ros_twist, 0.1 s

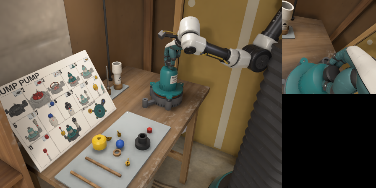R 472 -315 988, 6 -1 -100, 4 -100 1, 18, tips 13 31 123, 22 65 125, 4 61 124, -10 43 56, -22 42 51. Base. Camera 798 571 1410, -18 -83 -52, -98 21 0

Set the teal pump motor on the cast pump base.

twist: {linear: {x: 0.008, y: 0.007, z: -0.034}, angular: {x: 0.00, y: 0.00, z: 0.00}}
gripper: {position: 0.003}
thumb: {thumb_x: 0.000, thumb_y: 0.000, thumb_z: 0.000}
index: {index_x: 0.000, index_y: 0.000, index_z: 0.000}
middle: {middle_x: 0.000, middle_y: 0.000, middle_z: 0.000}
ring: {ring_x: 0.000, ring_y: 0.000, ring_z: 0.000}
little: {little_x: 0.000, little_y: 0.000, little_z: 0.000}
cmd_vel: {linear: {x: 0.000, y: 0.000}, angular: {z: 0.00}}
